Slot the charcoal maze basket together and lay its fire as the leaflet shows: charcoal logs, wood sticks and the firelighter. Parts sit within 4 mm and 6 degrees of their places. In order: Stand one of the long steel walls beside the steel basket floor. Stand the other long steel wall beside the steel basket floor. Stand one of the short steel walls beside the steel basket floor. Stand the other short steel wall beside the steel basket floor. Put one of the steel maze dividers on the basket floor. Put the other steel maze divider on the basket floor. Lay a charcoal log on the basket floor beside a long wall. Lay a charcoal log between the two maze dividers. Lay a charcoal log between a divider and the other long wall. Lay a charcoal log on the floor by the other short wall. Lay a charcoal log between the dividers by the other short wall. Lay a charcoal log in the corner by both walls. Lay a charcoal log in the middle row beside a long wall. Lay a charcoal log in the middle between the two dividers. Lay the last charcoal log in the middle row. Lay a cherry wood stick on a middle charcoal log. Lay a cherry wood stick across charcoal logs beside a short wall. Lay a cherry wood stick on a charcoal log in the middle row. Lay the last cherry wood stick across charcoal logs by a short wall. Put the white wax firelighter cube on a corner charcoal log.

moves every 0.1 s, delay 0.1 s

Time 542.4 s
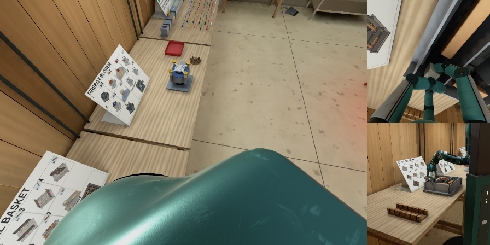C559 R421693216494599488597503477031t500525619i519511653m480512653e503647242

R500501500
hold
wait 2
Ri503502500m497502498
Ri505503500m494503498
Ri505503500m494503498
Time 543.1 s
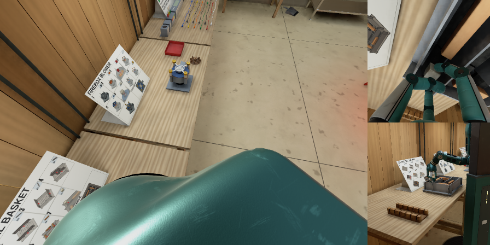C559 R421693216494599488597503477033t500525619i521512653m478513652e503647242

hold
Ri499500500m501499501
Ri498499500m505497502
Ri497498500m506496502
Ri498499500
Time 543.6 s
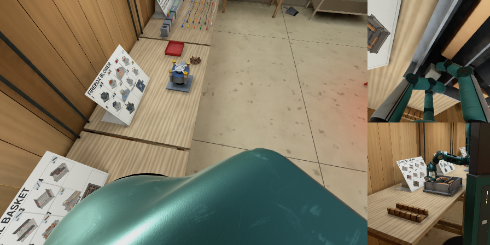C559 R421693216494599488597503477036t500525619i523513653m477513653e503647242

Rm501499500
Rm499501499
Ri498499499m498501498
Rm497502498
Ri498499499m499501499
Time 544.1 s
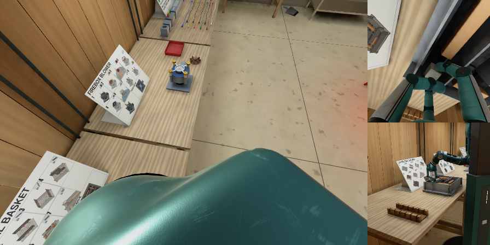C559 R421693216494599488597503477034t500525619i522513652m478513652e503647242

Ri505503500m497502501
hold
hold
hold
hold
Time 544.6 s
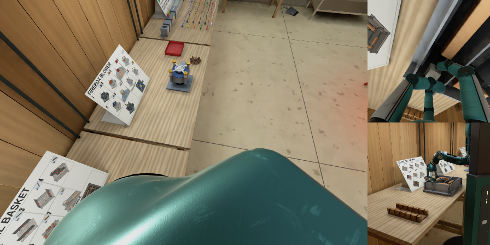C559 R421693216494599488597503477039t500525619i526515652m475514652e503647242

Rm498501501
hold
Rm497502501
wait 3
R500499500m498501500
R500497500
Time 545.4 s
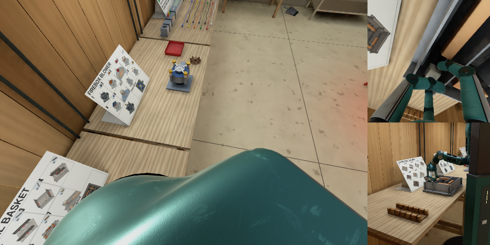C559 R421693216494599488597503477040t500525619i526515652m474515653e503647242

R500495499
R500492499m501500500
R499489500
R499485501m502499500
R502480502
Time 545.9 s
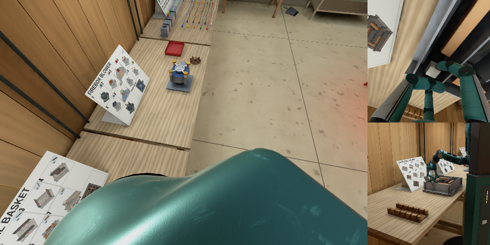C559 R421689216494599488597503477041t500525619i526515652m474515653e502648241

R505477502
R511478504
R516480506
R520482507
R519484507
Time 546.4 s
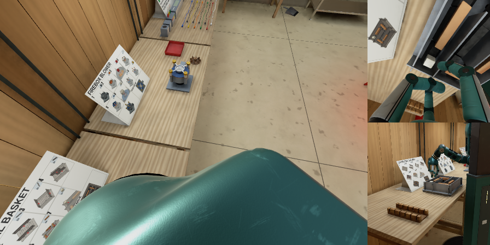C559 R426678218494599488597503477040t500525619i526515652m475515653e505647242

R515488506
R510492504
R505496502
hold
R500500500
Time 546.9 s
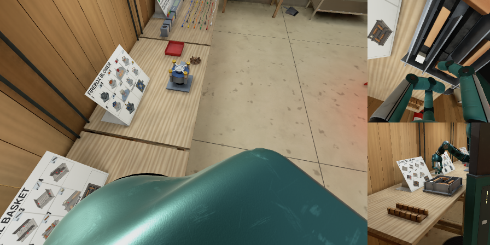C559 R432673220494599488597503477040t500525619i526515652m475515653e508647244

hold
R500500499t500484517i493496500m506496500
R500499497t500450533i497498500m501499500
R499497493t500452528i503502500m496503500
R496494487t500456515i511506500m489507500
